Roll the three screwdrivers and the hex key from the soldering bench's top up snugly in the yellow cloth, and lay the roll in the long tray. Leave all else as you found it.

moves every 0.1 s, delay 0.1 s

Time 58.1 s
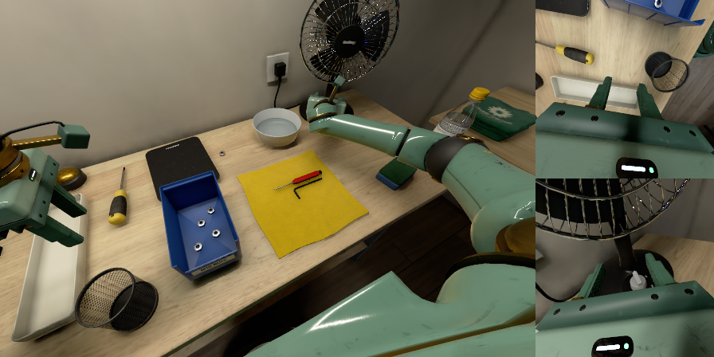C550 R554593418530520593595500469070e589570317 L424578288500600500542500409045e377546238 E475550

R502501504
R503501505
R502501505
R502501505
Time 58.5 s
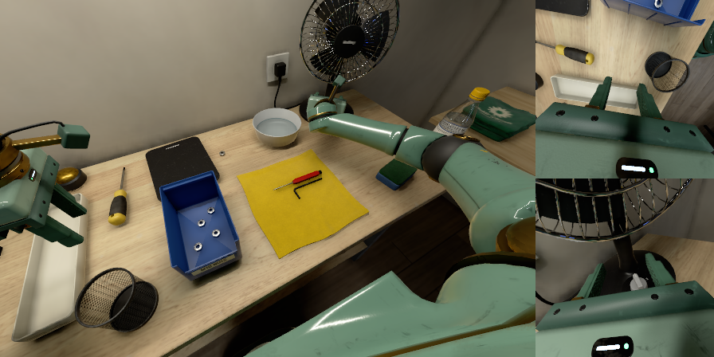C550 R555594421530521593595500469070e588570318 L424578288500600500542500409045e377546238 E475550

R502500505
R502500505
R501501505
R502501505500501500500
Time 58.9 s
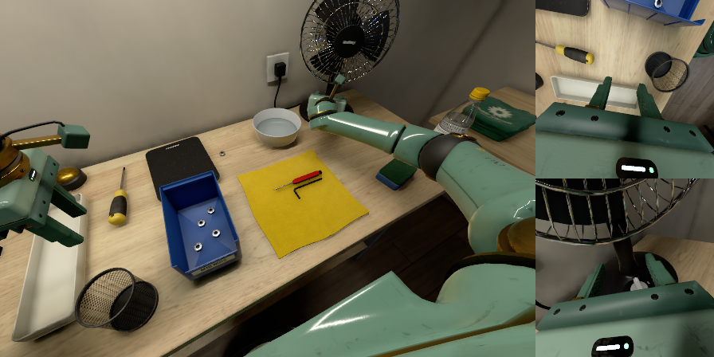C550 R556594423530520593595500469070e587570319 L424578288500600500542500409045e377546238 E475550

R502501505
R502501505
R502501504
R502501504
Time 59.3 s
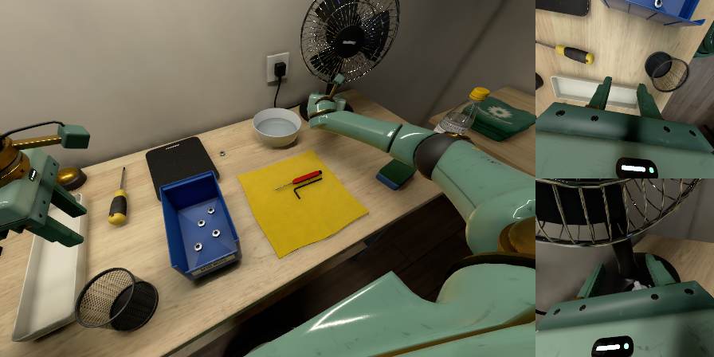C550 R557595425531521593595500468070e585570319 L424578288500600500542500409045e377546238 E475550

R501501505
R501501505
R501501504
R502501504500501501500
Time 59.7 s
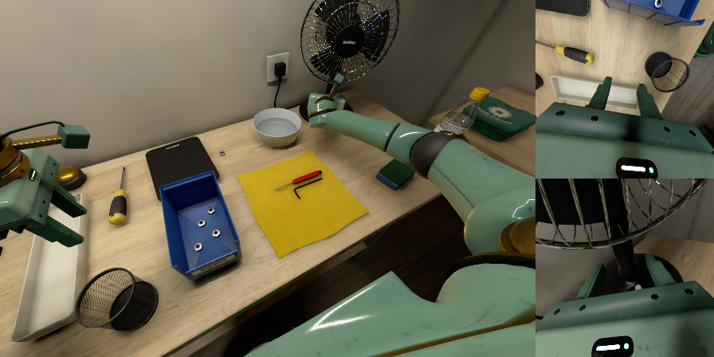C550 R557596428531520593595500468070e583570320 L424578288500600500542500409045e377546238 E475550

R502501504
R502500505
R501500505
R502500504
